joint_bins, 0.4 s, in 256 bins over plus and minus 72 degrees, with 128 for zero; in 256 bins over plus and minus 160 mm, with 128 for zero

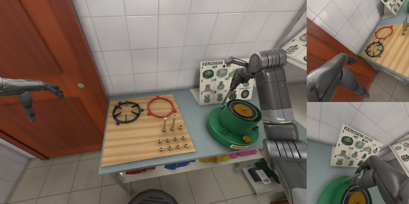R joints 52 31 -15 88 22 -98 25, 584 -351 257, 2 -1 -100, 95 -30 2, 1, tips 15 34 124, 16 56 126, 6 44 66, -10 41 58, -22 41 53. L joints -1 67 39 123 83 -96 7, 333 417 313, 1 0 -100, -97 26 -1, 96, tips 15 12 123, 21 -106 124, 4 -106 125, -13 -107 122, -28 -104 102. Torso joints 387. Base. Head 5 45. Camera 72 8 632, 70 6 -71, 9 -100 0

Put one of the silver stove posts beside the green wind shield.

128 129 129 118 124 136 129 1 128 128 128 128 128 128 128 128 128 128 128 128 128 128 128 128 128 128 128 128 128 128 255 128 128 128 128 128 128 128 128 128 128 128 128 128 128 128 128 128 128 128 128 128
